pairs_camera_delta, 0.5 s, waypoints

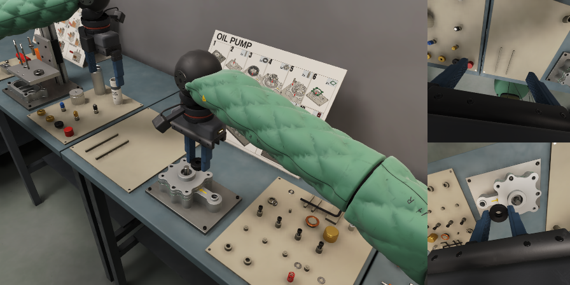R -34 41 727, -3 79 61, -77 -41 49, 32. L -293 -185 891, -3 79 61, 77 41 -49, 110. Base. Camera 1388, 3 -79 -61

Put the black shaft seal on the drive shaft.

R: position x=-31 y=-7 z=+33 rotation rx=+0.2 ry=-0.1 rz=+0.0 grip=-31 | L: position x=+0 y=+1 z=+0 rotation rx=+0.1 ry=+0.0 rz=+0.1 | base forward=+0 left=+0 turn_left=+0.0
